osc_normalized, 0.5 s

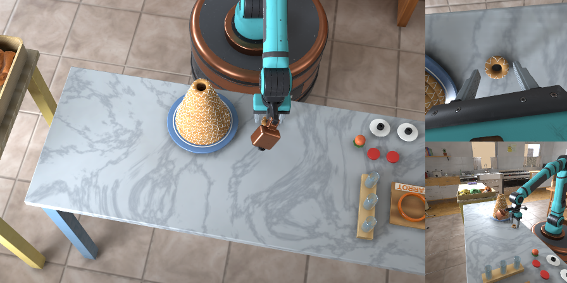R 631 201 26, 1 0 -100, -31 95 0, 66. Camera 1485 315 1620, -41 -15 -90, -33 95 -1

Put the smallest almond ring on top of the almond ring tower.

[0.000, 0.001, -0.060, 0.000, 0.000, 0.000, -0.19]
